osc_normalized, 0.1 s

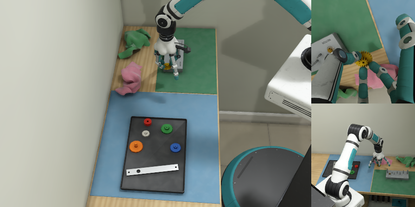R 630 154 126, -1 0 -100, 72 69 0, 23, tips 0 -19 147, 90 -29 145, 12 17 147, -11 16 147, -89 -29 145. Camera -72 1106 1307, 40 -49 -78, -80 -60 -3

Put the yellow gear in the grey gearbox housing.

[0.053, -0.098, -0.004, 0.006, -0.011, -0.041, 0.90, 0.000, 0.000, 0.000, 0.000, 0.000, 0.000, 0.000, 0.000, 0.000, 0.000, 0.000, 0.000, 0.000, 0.000, 0.000]
